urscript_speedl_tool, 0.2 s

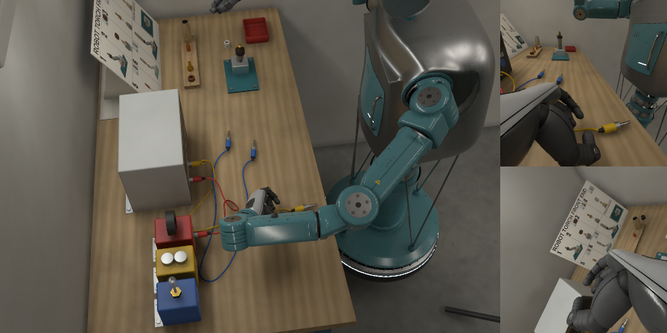R -110 870 1124, -59 24 -77, -53 59 60, 13, tips 17 27 106, 17 67 108, 6 43 74. L 50 1210 750, 68 71 19, 26 0 -96, 14, tips 17 -26 107, 17 -68 108, 6 -43 74. Base. Camera 1244, -2 80 59, 100 3 0

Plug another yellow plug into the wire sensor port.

speedl(in_tool([0.000, 0.000, 0.000, 0.00, 0.00, 0.00]), a=5) # right
rq_move(221) # right
set_thumb([0.000, 0.000, 0.000]) # right
set_index([0.000, 0.000, 0.000]) # right
set_middle([0.000, 0.000, 0.000]) # right
speedl(in_tool([0.035, -0.007, 0.070, -0.02, -0.47, -0.01]), a=5) # left
rq_move(230) # left
set_thumb([0.002, -0.011, -0.003]) # left
set_index([0.003, 0.010, -0.003]) # left
set_middle([0.000, 0.000, -0.005]) # left
set_base([0.000, 0.000, 0.00])
